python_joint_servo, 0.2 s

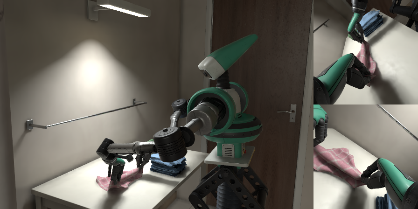R joints 82 6 -112 107 18 -91 119, 413 108 878, 31 9 -95, 95 -5 30, 0, tips 16 41 124, 22 51 126, 7 50 126, -12 47 122, -28 49 109. L joints 30 77 -42 100 -64 58 97, 420 308 878, 13 -6 -99, -11 99 -7, 0, tips 14 -30 124, 21 -44 123, 4 -46 125, -13 -47 122, -27 -49 109. Torso joints 294. Base. Camera -242 1321 1414, 42 -90 -15, -91 -42 1
right.servo_j([1.427, 0.098, -1.955, 1.864, 0.312, -1.583, 2.084])
right.gripper.move(0.000)
right.move_thumb(0.016, 0.041, 0.124)
right.move_index(0.022, 0.051, 0.126)
right.move_middle(0.007, 0.050, 0.126)
right.move_ring(-0.012, 0.047, 0.122)
right.move_little(-0.028, 0.049, 0.109)
left.servo_j([0.522, 1.341, -0.730, 1.744, -1.121, 1.017, 1.692])
left.gripper.move(0.000)
left.move_thumb(0.014, -0.030, 0.124)
left.move_index(0.021, -0.044, 0.123)
left.move_middle(0.004, -0.046, 0.125)
left.move_ring(-0.013, -0.047, 0.122)
left.move_little(-0.027, -0.049, 0.109)
torso.move(0.294)
base.move(0.000, 0.000, 0.000)

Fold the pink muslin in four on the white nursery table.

right.servo_j([1.394, 0.078, -1.983, 1.863, 0.277, -1.610, 2.111])
right.move_thumb(0.020, 0.079, 0.102)
right.move_index(0.019, 0.029, 0.114)
right.move_middle(0.005, 0.038, 0.119)
left.servo_j([0.474, 1.372, -0.740, 1.767, -1.095, 0.967, 1.654])
left.move_thumb(0.016, -0.043, 0.120)
left.move_index(0.020, -0.040, 0.122)
left.move_middle(0.005, -0.043, 0.123)
left.move_ring(-0.013, -0.048, 0.122)
left.move_little(-0.027, -0.050, 0.109)
